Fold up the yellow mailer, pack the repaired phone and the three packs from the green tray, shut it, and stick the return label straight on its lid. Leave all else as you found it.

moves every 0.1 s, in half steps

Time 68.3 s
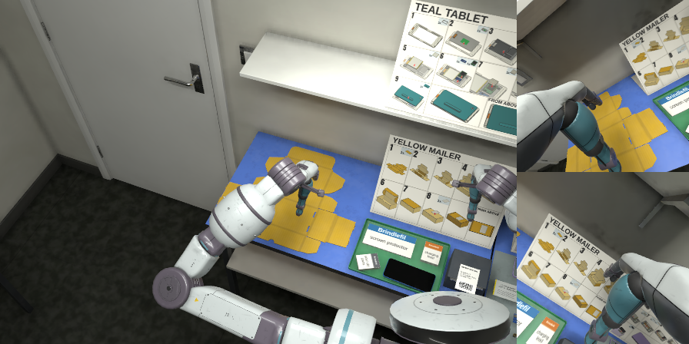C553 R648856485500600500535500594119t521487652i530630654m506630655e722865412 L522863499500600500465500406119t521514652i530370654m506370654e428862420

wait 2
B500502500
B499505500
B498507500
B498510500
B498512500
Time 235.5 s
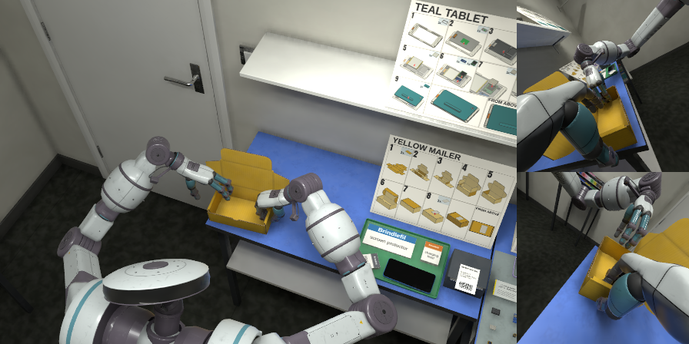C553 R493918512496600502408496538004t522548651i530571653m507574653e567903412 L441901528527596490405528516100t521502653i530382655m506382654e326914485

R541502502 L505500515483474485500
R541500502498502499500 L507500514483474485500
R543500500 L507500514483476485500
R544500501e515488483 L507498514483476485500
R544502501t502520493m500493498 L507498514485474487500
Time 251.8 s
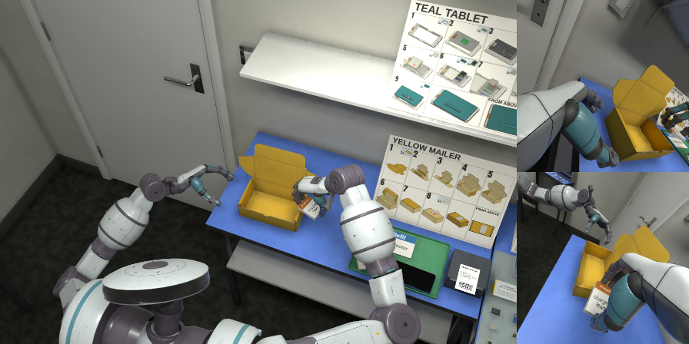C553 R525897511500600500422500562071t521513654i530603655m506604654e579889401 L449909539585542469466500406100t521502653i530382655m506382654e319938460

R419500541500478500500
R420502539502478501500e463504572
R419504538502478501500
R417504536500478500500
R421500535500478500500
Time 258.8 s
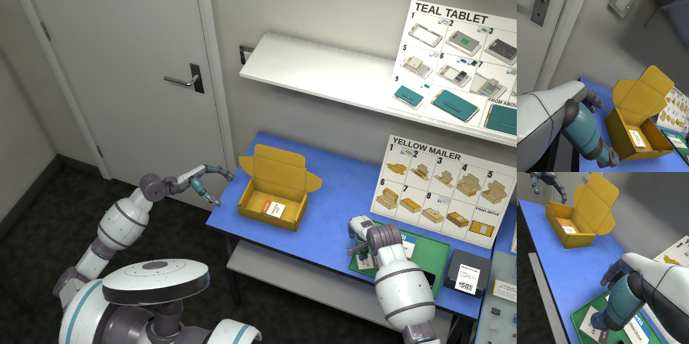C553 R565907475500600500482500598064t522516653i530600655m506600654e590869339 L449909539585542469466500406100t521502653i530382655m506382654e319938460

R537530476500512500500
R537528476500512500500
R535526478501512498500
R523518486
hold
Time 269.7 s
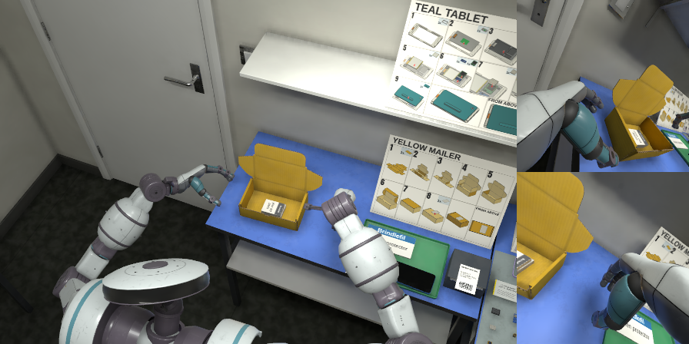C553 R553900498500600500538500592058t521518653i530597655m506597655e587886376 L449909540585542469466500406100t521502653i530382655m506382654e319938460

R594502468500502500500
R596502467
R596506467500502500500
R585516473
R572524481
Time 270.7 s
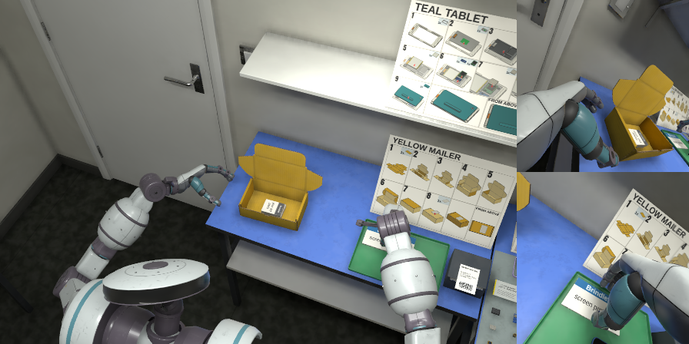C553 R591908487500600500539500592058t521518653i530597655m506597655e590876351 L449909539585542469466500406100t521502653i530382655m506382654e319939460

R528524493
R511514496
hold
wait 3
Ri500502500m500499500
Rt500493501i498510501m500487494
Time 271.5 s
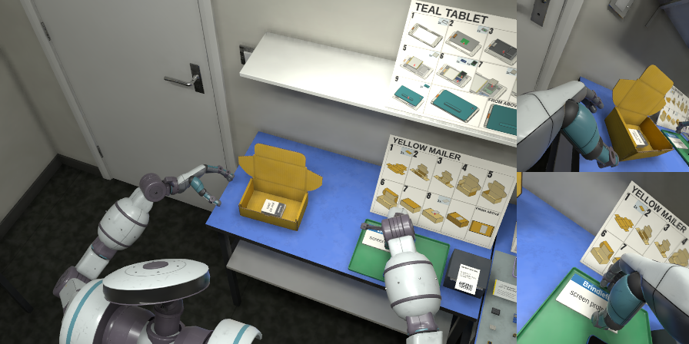C553 R594911487500600500539500592059t521518653i530597655m506597655e590876349 L449909540585542469466500406100t521502653i530382655m506382654e319939460

Rt500482501i496517501m501468476
Rt500475500i493526499m502461453
Rt501480499i494523497m503472448
Rt500484497i496515497m502488464
Rm501499486
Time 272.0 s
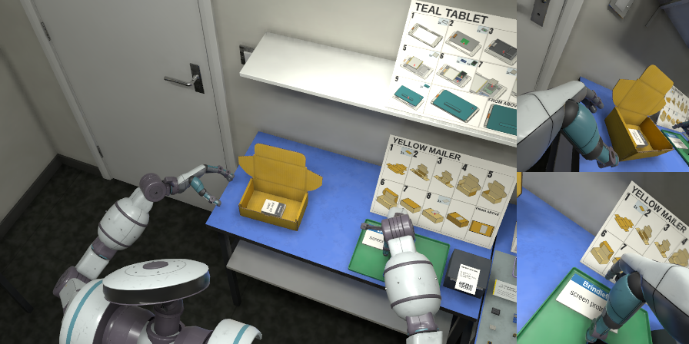C553 R594911487500600500539500592079t522492653i522628653m508555598e590876349 L449909539585542469466500406100t521502653i530382655m506382654e319939460

Rm500499495
hold
hold
Rm500500499
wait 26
R499508502t500507501i500499500
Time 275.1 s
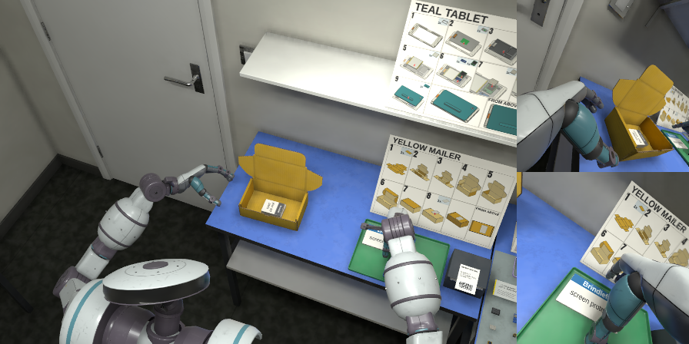C553 R594911487500600500539500592085t521486652i522630653m508554593e590876349 L449909539585542469466500406100t521502653i530382655m506382654e319939460

R500516503t500510501i500496501
R499518502t500510502i499493502
R500516500t500508501i500491502
R498514499t500506501i500492501
R498516499t500504500
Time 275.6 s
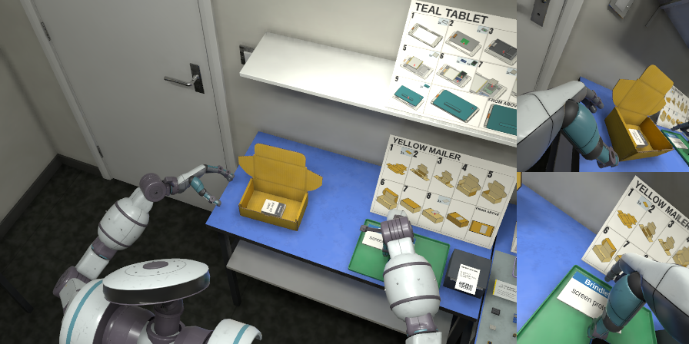C553 R593915487500600500539500592067t521499654i522619655m508554593e590877349 L449909539585542469466500406100t521502653i530382655m506382654e319939460

R500514500i500497500
R499512502t500501500i500496500
R499510502t500502500i500497500m500500499
R500512500t500500499i500501500m500500499
R501512498t500499500i500502500m500501500
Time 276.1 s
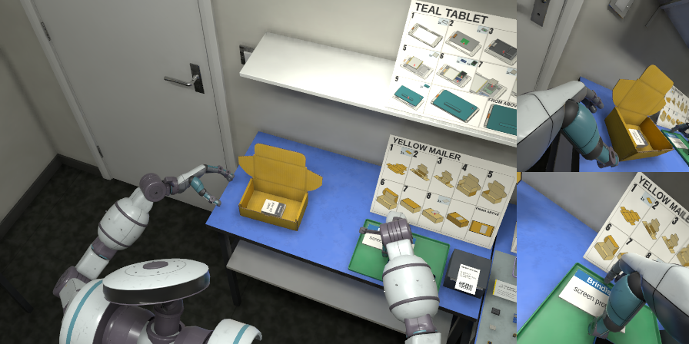C553 R593918487500600500539500592062t522502653i522615655m508554592e590877348 L449909540585542469466500406100t521502653i530382655m506382654e319939460

R501510498t500503500i500496500m500500499
R501508498t500508501i500491501m500500496
R501510498t500511501i500487501
R501510498t500497500i500500499m500500502
R500506500i500506499
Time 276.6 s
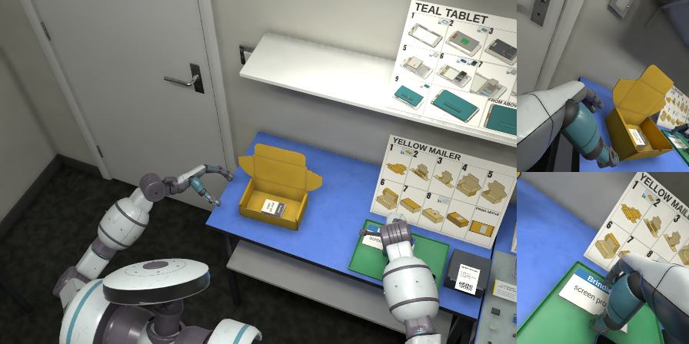C553 R593919487500600500539499592051t522509654i522608656m508554589e590877348 L449909540585542469466500406100t521502653i530382655m506382654e319939460

R498506499i500508499
R498504499i500505499
R500504497
R498504496
R498504496
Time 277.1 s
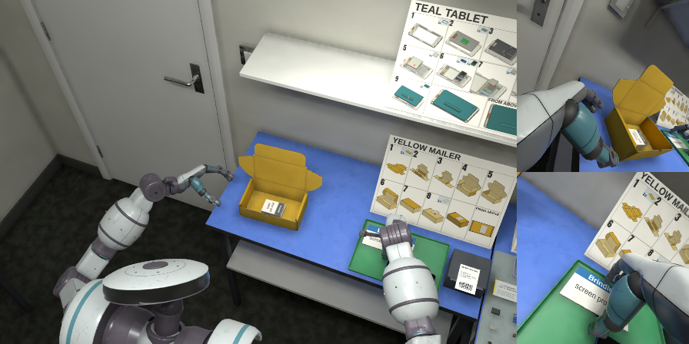C553 R593920486500600500539500592063t522502654i521616654m508555593e590877347 L449909539585542469466500406100t521502653i530382655m506382654e319939460

hold
R500504497i500499501
R498504496
R497506495i500498501
R497506495i500496501
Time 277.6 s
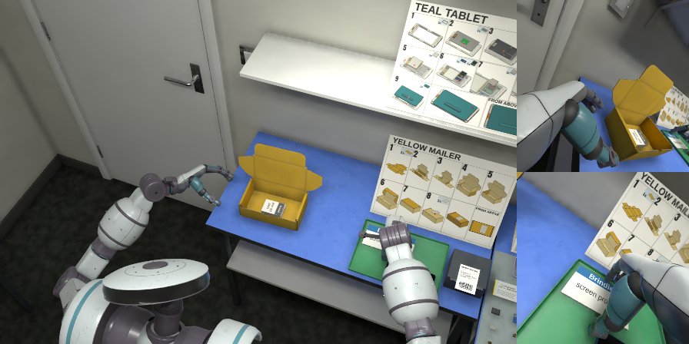C553 R593920485500600501539499592065t521501654i521618654m508555593e590877346 L449909539585542469466500406100t521502653i530382655m506382654e319939460

Rt500504500i500492501m500500498
R501506498t500505500i500491501m500499496
Rt500506501
Rt500506500m500500496
Rt500503500i501497500m500500496
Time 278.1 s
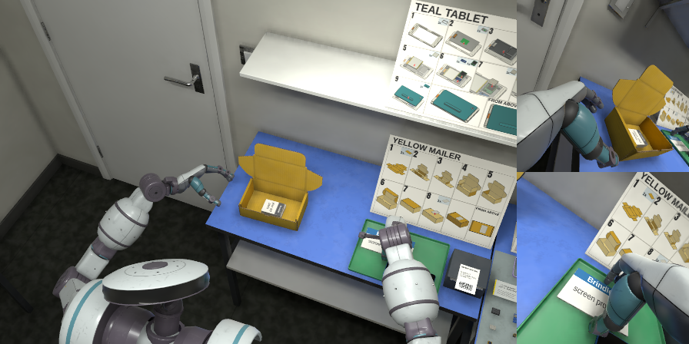C553 R593920485500600500539500592057t522505654i521610655m508554589e590876346 L449909539585542469466500406100t521502653i530382655m506382654e319939460

Rt500505500i501495500m500500496
R500508503t500507500i501492500m500500496
R499508504t500508500i501491500m500500496
Rt500509500i500491500m500500496
R500508503t500505500i500495500m500501497
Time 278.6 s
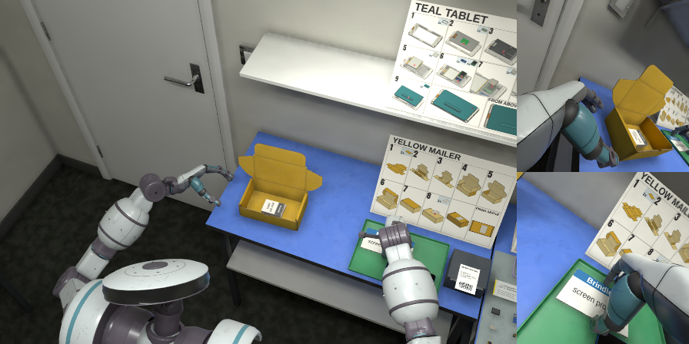C553 R593920485500600500539500592051t521509653i521606655m508554583e590877346 L449909539585542469466500406100t521502653i530382655m506382654e319939460

Rt500506500i500495500m500501499
Rt501506500i501495500m500501501
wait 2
R502502501i501494500m500499502
R503498500
R502494501
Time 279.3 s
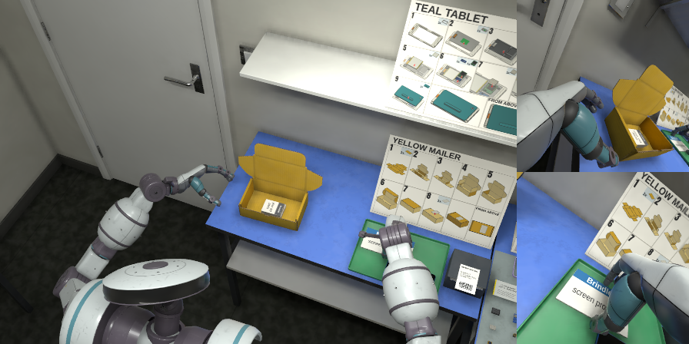C553 R593920485500600500539500592050t522510653i522605655m508554584e590877347 L449909540585542469466500406100t521502653i530382655m506382654e319939460

R500490500t500507500i500494500
R499490502t500507500i500495500
R500490500t500507500i500494500
R499488502t500508499i500493499m500501499
R500486500t500499500i500499500m500500509
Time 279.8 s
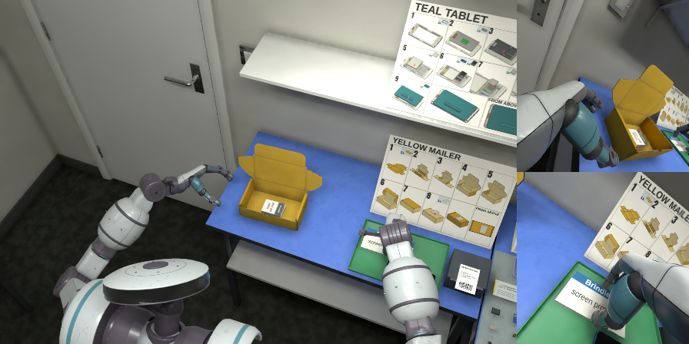C553 R592917485500600500539500592034t522521653i522595654m508555584e590876347 L449909540585542469466500406100t521502653i530382655m506382654e319939460

R499484502t499500500i499499500
R499484502t500502500i500497500
R499484502
R499486502t500505500i500496500
Rt500504500i500496500
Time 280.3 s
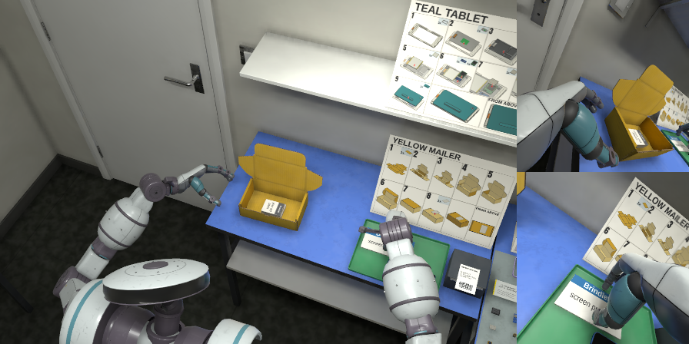C553 R592913486500600500539500592029t521523653i522592654m509554593e590876348 L449909539585542469466500406100t521502653i530382655m506382654e319939460

Rt500504500
Rt500504500i501496500
Rt500504500i501496500
Rt500504500
Rt500504500i500497500
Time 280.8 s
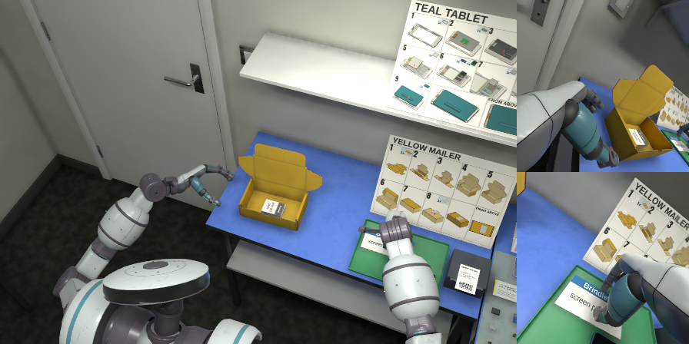C553 R592914486500600500539500592021t522529653i523586654m509554593e590876348 L449909539585542469466500406100t521502653i530382655m506382654e319939460

Rt500504500i500497500
Rt500504500i500497500
Rt500504500i500497500
Rt500504500i500497500
Rt500504500i500497500
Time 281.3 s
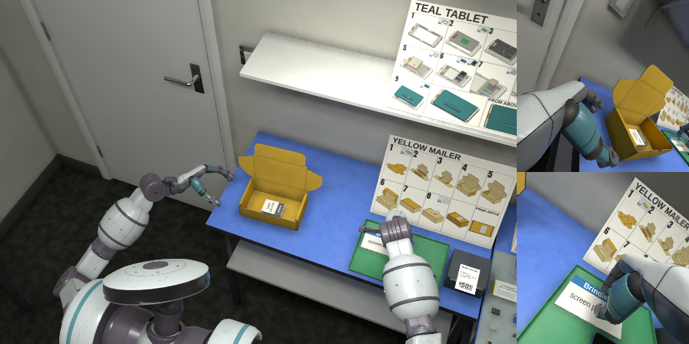C553 R592914486500600500539500592014t522534653i523582654m509554593e590876348 L449909539585542469466500406100t521502653i530382655m506382654e319939460

Rt499504500i500497500
Rt499504500i500497500
Rt499504500i500497500
Rt500504500i500497500
Rt500504500i500496500
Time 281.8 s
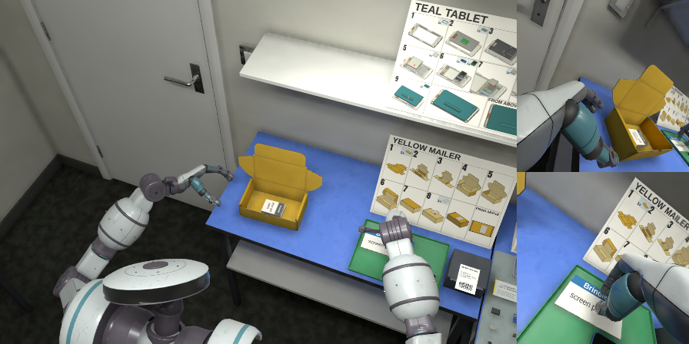C553 R592914486500600500539500592006t521540653i523578655m509554593e590876348 L449909539585542469466500406100t521502653i530382655m506382654e319939460

Rt500504500
Rt500504500i500496500
Rt500504500i500496500
Rt500504500i500496500
Rt500504500i500496500
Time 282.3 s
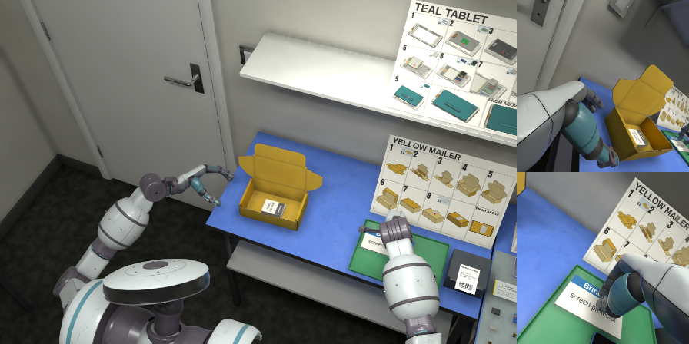C553 R592914486500600500539500592000t521546653i524572655m509554593e590876348 L449909539585542469466500406100t521502653i530382655m506382654e319939460

Rt500504500i501496500
Rt500504500i501496500
Rt505505500i500503501m500500501
Rt531515495i499534503m499499518
Rt553533481i502576491m497536555
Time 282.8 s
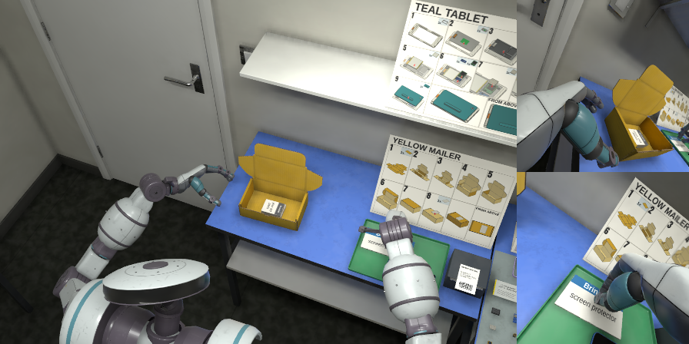C553 R592914486500600500539500592000t539556652i524588658m508553603e590876348 L449909539585542469466500406100t521502653i530382655m506382654e319939460

Rt555549462i506592471m497600554
Rt529558449i512573463m499626518
Rt500549455i512538471m501597484
Rt490530473
Rt493511490i503502498m500509493
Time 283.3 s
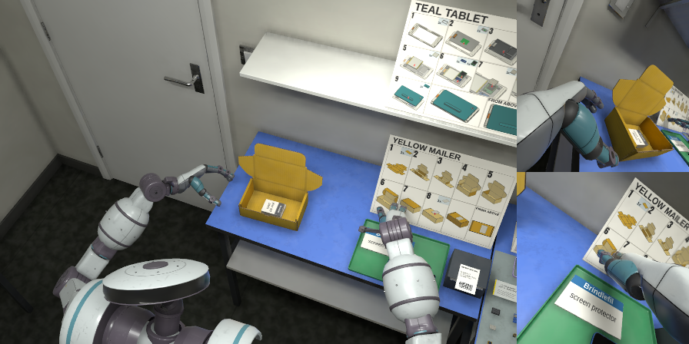C553 R592914486500600500539500592034t577625594i537676621m507682633e590876348 L449909540585542469466500406100t521502653i530382655m506382654e319939460

Rt497496507i502492508m500472517
Rt492485517i502476521m500402515
Rt481478521i503470523m501372468
Rt470476516i502475516m501402433
Rt478483510m501460437
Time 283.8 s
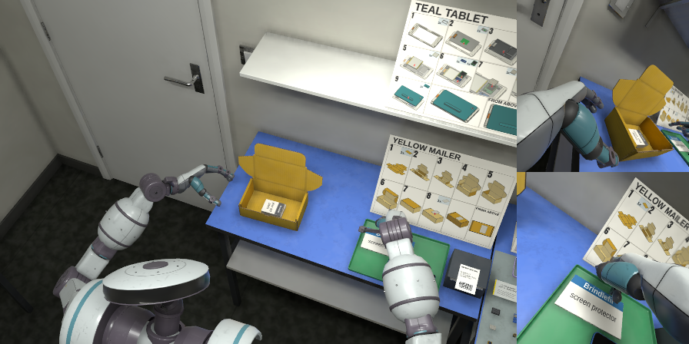C553 R592914486500600500539500592000t551602616i540644646m507550600e590876348 L449909539585542469466500406100t521502653i530382655m506382654e319939460

Rt487492503i500489505
Rt496497501m500499491
Rt499499499m500501493
R501500496500508500500t500498500
R503502487500522500500t500499499
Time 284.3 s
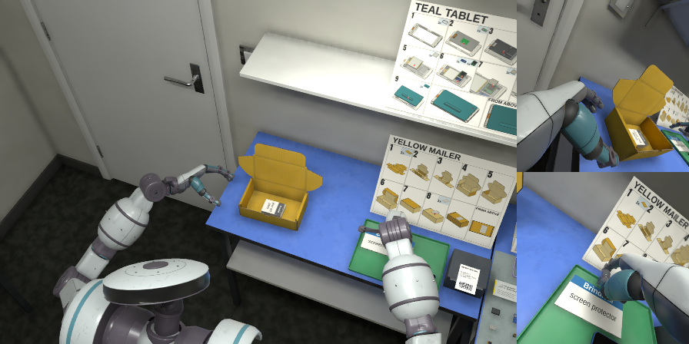C553 R592914485500600500542500591000t544596618i540636649m508550580e590876348 L449909540585542469466500406100t521502653i530382655m506382654e319939460

R504504480500532500500
R503504476500536500500
R503504476500536500500e501490493
R506508476498536499500
R508508475498536499500
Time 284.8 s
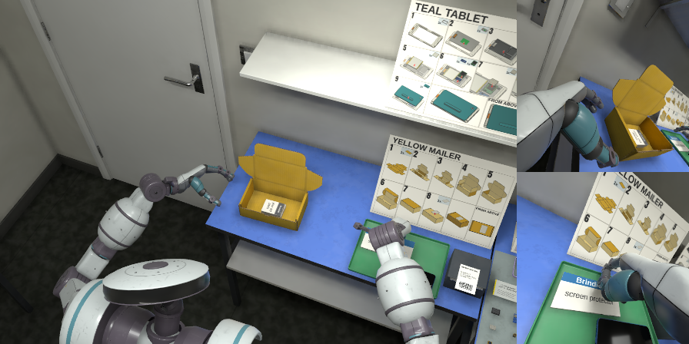C553 R594915479500600500568500573000t544596617i540636650m508550580e590874345 L449909539585542469466500406100t521502653i530382655m506382654e319939460

R506506476500536500500
R504502477500538500500
R504502477498538499500
R504506480497536500500
R504508480497536500500
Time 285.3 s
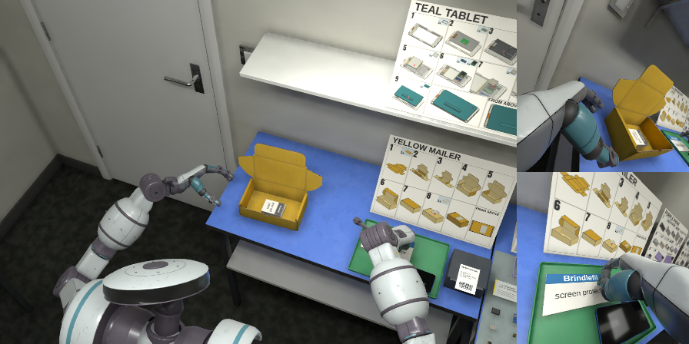C553 R595916474500600501588500548000t544596617i540636650m508550580e590876346 L449909540585542469466500406100t521502653i530382655m506382654e319939460

R506510478498536499500
R504510477498536499500
R504508477497536500500
R506508478497536500500
R503510484498530499500
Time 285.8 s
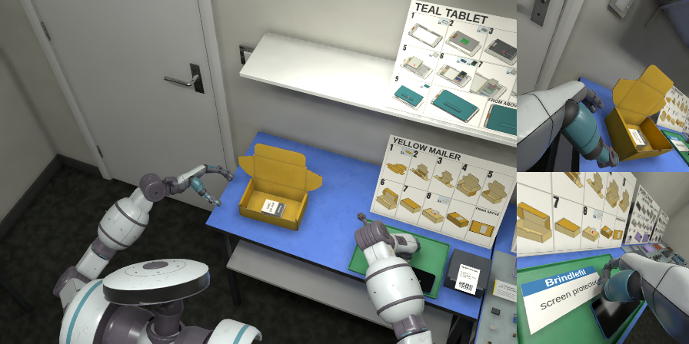C553 R597918468500600501598500518000t544596617i540636650m508550580e590879349 L449909539585542469466500406100t521502653i530382655m506382654e319939460

R501516490e498504509
R497518497
R498520499
R498518499499500502500
R500510500
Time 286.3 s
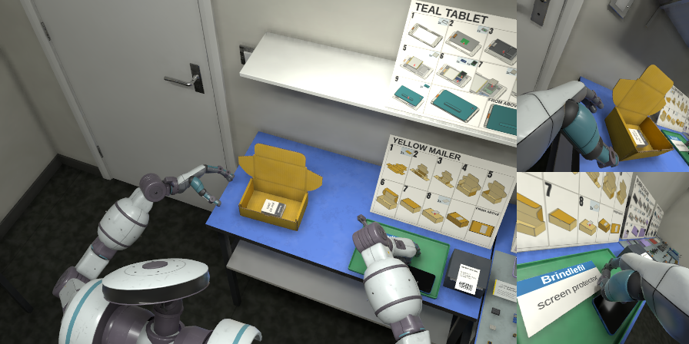C553 R596922467500600500599500514000t544596617i540636650m508550580e589880350 L449909539585542469466500406100t521502653i530382655m506382654e319938459

R500504500
hold
hold
hold
R499502502
R496502502
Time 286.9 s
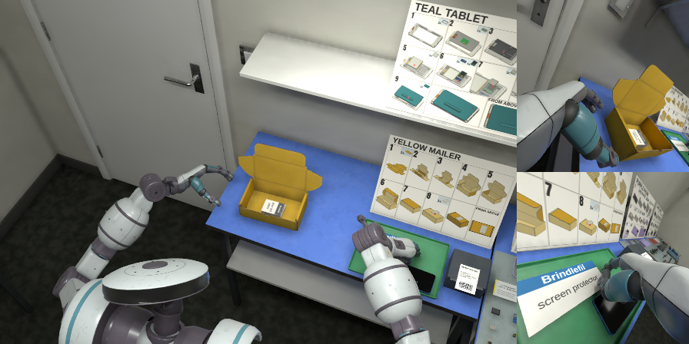C553 R596922467500600500599500514000t544596617i540636649m508550580e589880350 L449909539585542469466500406100t521502653i530382655m506382654e319938460

R495502503
R493502502
R492502503i500499501
R492502503
R492500503i500498501
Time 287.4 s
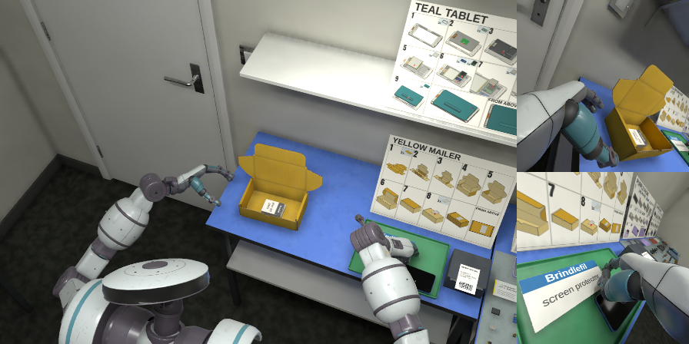C553 R594922468500600500599500514000t544596617i540638649m508550580e589881351 L449909539585542469466500406100t521502653i530382655m506382654e319938460

R492500503
R492502503
R493502505i500497501
R493502505i500496501
R495502503
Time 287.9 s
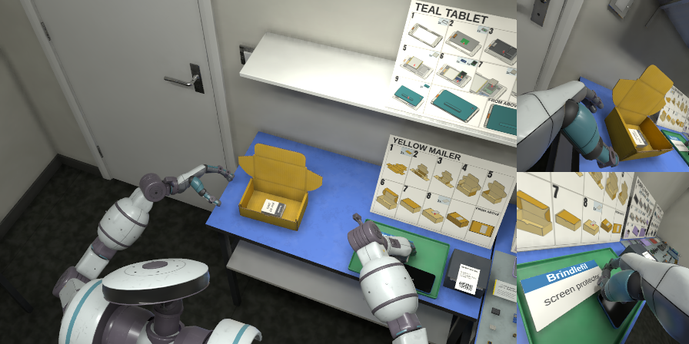C553 R593922468500600500599500514000t544596617i540637649m508550580e589882352 L449909539585542469466500406100t521502653i530382655m506382654e319938460

R495504503
R495504503
R495502503i501496502
R495502503
hold
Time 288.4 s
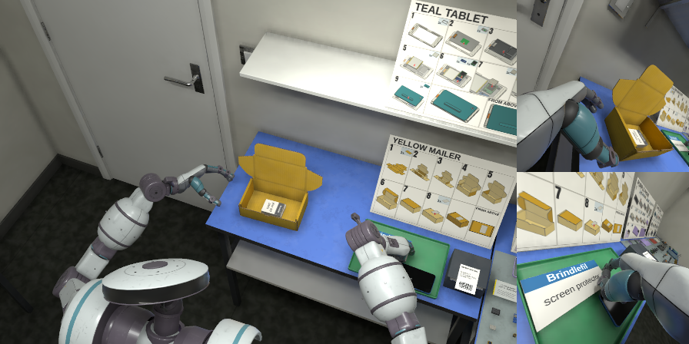C553 R591922469501600500599499514000t544596617i540637650m508550580e589883353 L449909539585542469466500406100t521502653i530382655m506382654e319938460

R497502503
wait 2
Ri501496501
hold
R497504500
hold
R497500500
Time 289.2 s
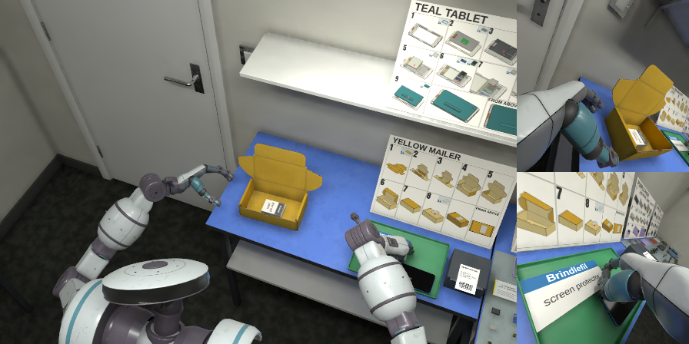C553 R591922469501600500599499514000t544596617i541636650m508550580e589883353 L449909539585542469466500406100t521502653i530382655m506382654e319938460

hold
R500496500i500496501
R500496500
R500494500
R500494500
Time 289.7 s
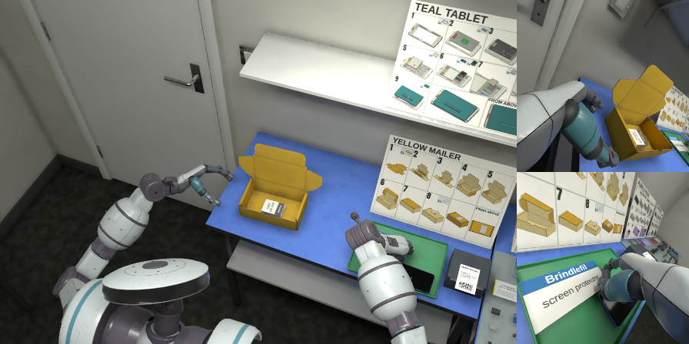C553 R591922469500600500599500514000t544596617i541633650m508550580e589883354 L449909539585542469466500406100t521502653i530382655m506382654e319938460

R499492502i499499501
R497490500
R497490500i500502500
R500490500i500503499
R500492500
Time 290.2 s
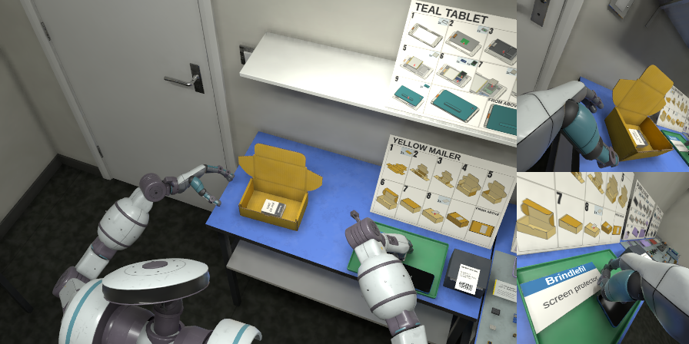C553 R591919469500600500599500514000t544596617i540634651m508550580e589883354 L449909539585542469466500406100t521502653i530382655m506382654e319938460

R499492502
R499492502
R499492502
R500496500
hold
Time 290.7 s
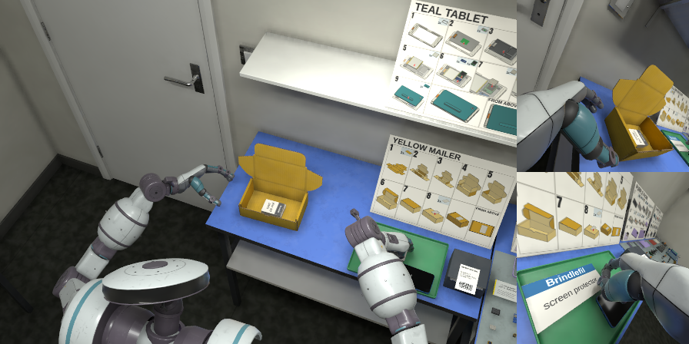C553 R590917469500600500599500514000t544596617i540636650m508550580e589882355 L449909539585542469466500406100t521502653i530382655m506382654e319938460

hold
R480502514
R458504527e496520541
R444506536
R451504531
R467506519
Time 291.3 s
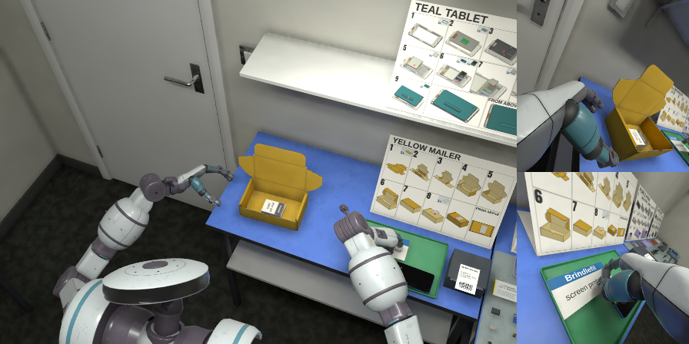C553 R581918475500600500599500514000t544596617i540636650m508550580e588887363 L449909540585542469466500406100t521502653i530382655m506382654e319938460

R486508507
R497510500
R500510500
R500510500
R500510500
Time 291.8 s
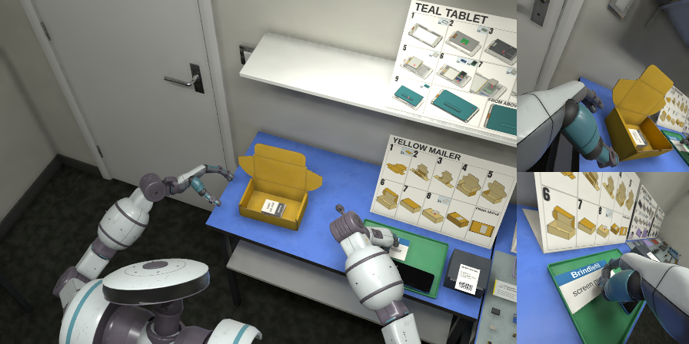C553 R580920476500600500599500514000t544596617i540636650m508550580e587889365 L449909539585542469466500406100t521502653i530382655m506382654e319938460

R505506497
R512504495
R517504493
R518504495
R518502495
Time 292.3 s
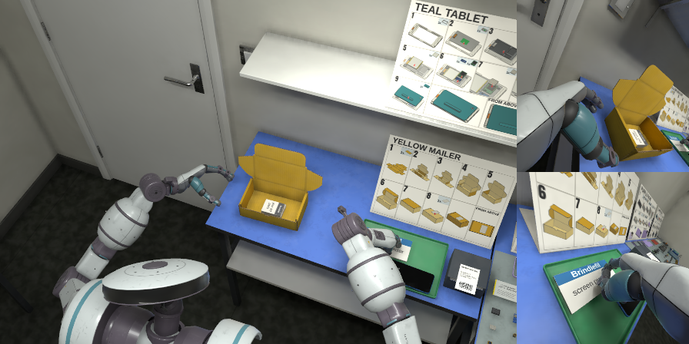C553 R582921475501600500599499514000t544596617i540636650m508550580e587888362 L449909539585542469466500406100t521502653i530382655m506382654e319938460

R519502493
R518502492
R517504493
R515504495
R514504493
